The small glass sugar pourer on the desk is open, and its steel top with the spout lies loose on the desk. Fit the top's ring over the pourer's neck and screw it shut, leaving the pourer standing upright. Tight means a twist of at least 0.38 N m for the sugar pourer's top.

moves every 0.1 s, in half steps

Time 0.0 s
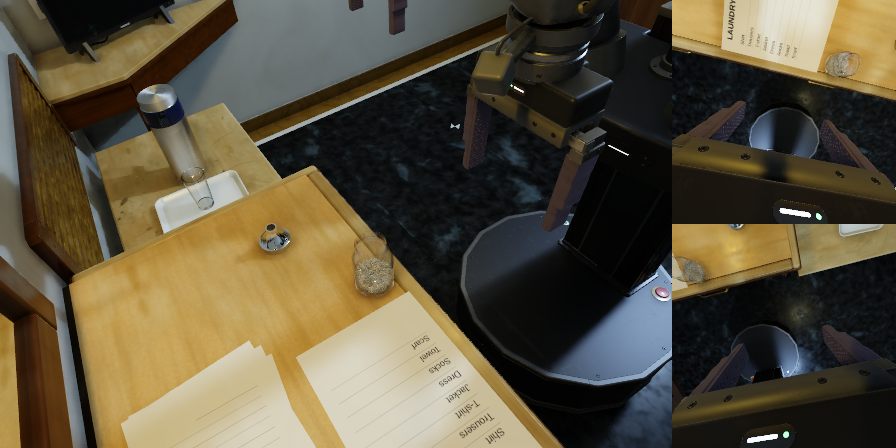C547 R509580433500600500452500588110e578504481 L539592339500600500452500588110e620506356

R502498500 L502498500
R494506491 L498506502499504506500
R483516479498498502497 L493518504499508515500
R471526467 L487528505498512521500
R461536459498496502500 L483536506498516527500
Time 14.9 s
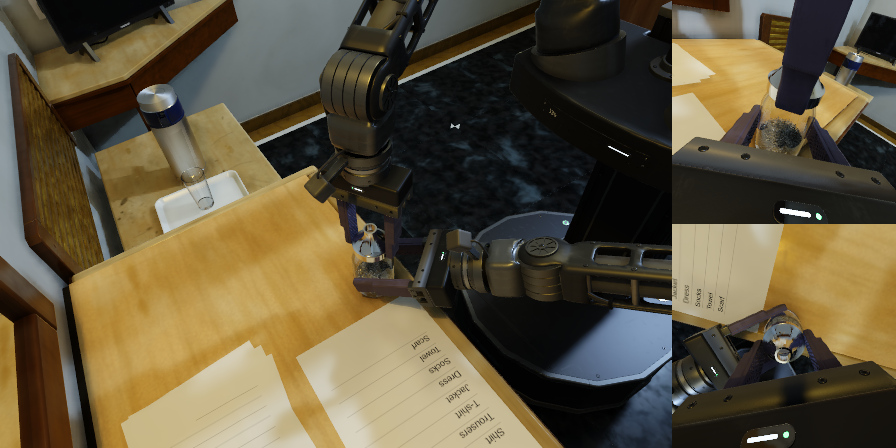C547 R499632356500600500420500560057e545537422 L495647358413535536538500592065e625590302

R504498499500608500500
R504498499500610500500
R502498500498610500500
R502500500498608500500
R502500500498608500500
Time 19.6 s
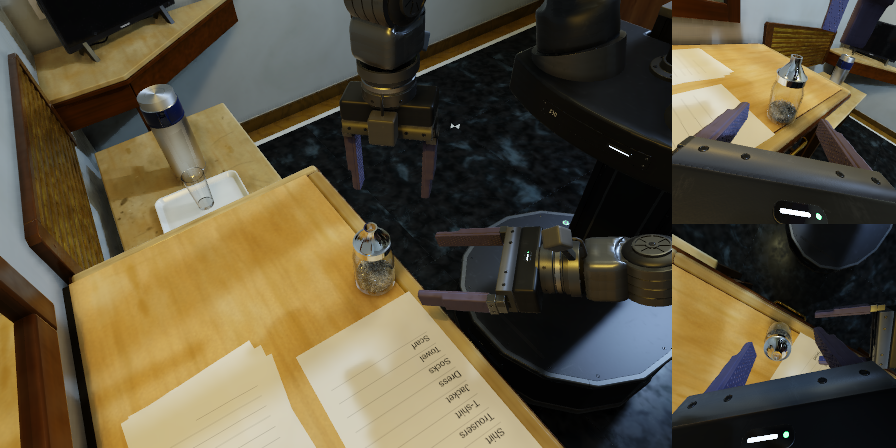C547 R508611365500600500595500469085e566519421 L519637348413534536538500593100e653582299

hold
hold
hold
hold
hold
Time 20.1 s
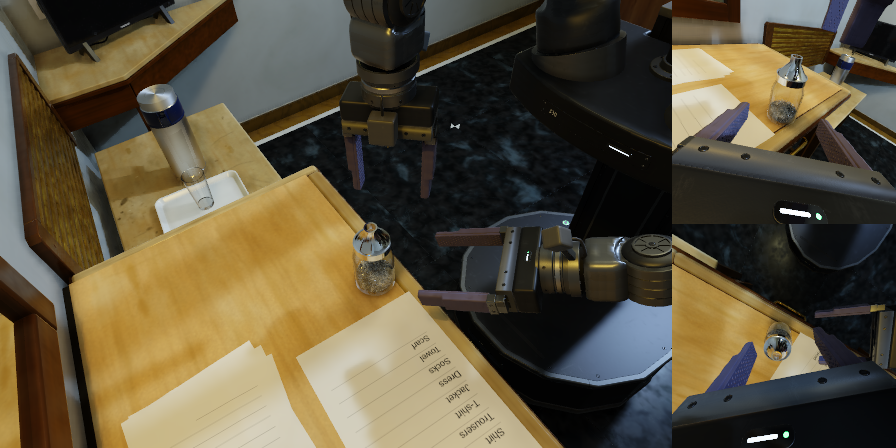C547 R508611365500600500595500469085e566519421 L519637348413534536538500593100e653582299

hold
hold
hold
hold
hold
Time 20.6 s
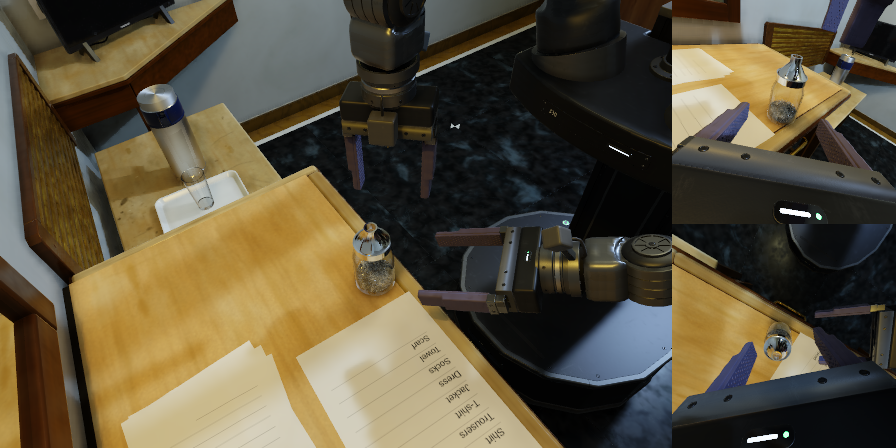C547 R508611365500600500595500469085e566519421 L519637348413534536538500593100e653582299

done
